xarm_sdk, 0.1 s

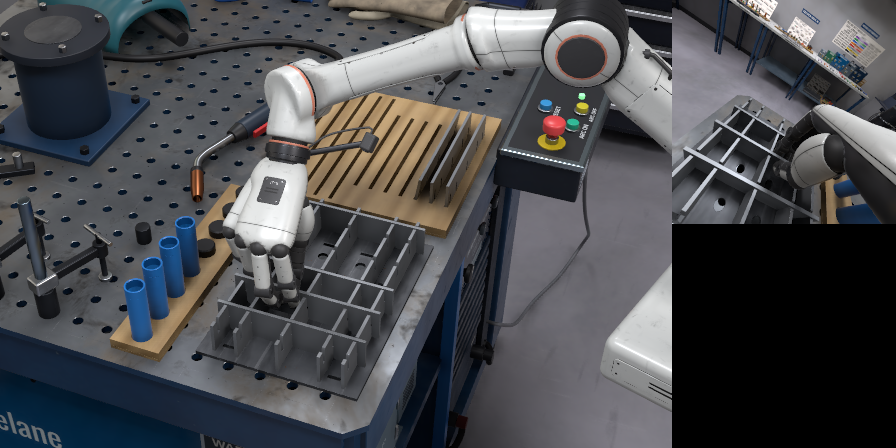R 593 391 54, -9 2 -100, -29 96 5, 0, tips 22 56 176, 34 76 179, 9 76 177, -14 60 79, -31 60 72. Base. Camera -188 1246 1129, 49 -60 -63, -78 -63 0
arm.set_servo_cartesian([592.8, 390.8, 53.9, 177.1, -4.6, -163.1])
arm.set_gripper_position(0)
arm.move_thumb(21.7, 55.6, 176.2)
arm.move_index(34.0, 75.5, 178.5)
arm.move_middle(9.2, 75.9, 177.2)
arm.move_ring(-14.4, 59.9, 79.4)
arm.move_little(-31.3, 59.6, 71.9)
base.move(0.0, 0.0, 0.0)

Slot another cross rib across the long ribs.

arm.set_servo_cartesian([593.4, 389.6, 51.7, 177.2, -4.7, -163.1])
arm.move_thumb(24.7, 85.2, 163.8)
arm.move_index(29.7, 58.7, 171.5)
arm.move_middle(7.3, 62.2, 170.6)
arm.move_ring(-14.7, 60.3, 79.2)
arm.move_little(-30.7, 59.5, 71.7)
base.move(-0.2, -0.1, 0.0)
